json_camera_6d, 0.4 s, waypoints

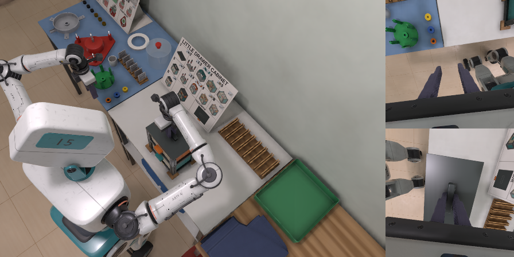R -94 20 1299, -5 46 89, 77 -55 32, 17. L -462 -168 1356, -5 45 89, 63 71 -32, 44. Base. Camera 1402, 5 -45 -89
{"right": {"position": [-0.094, 0.020, 1.299], "rotation": [-0.633, -0.703, 0.324, 0.772, -0.547, 0.324], "gripper": 0.017}, "left": {"position": [-0.462, -0.168, 1.356], "rotation": [0.775, -0.546, 0.319, 0.630, 0.708, -0.319], "gripper": 0.044}, "base": [0.000, 0.000, 0.000]}

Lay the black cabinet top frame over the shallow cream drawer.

{"right": {"position": [-0.095, 0.025, 1.308], "rotation": [-0.626, -0.710, 0.321, 0.778, -0.543, 0.316], "gripper": 0.000}, "left": {"position": [-0.462, -0.168, 1.356], "rotation": [0.775, -0.546, 0.318, 0.630, 0.708, -0.319], "gripper": 0.044}, "base": [0.000, 0.000, 0.000]}
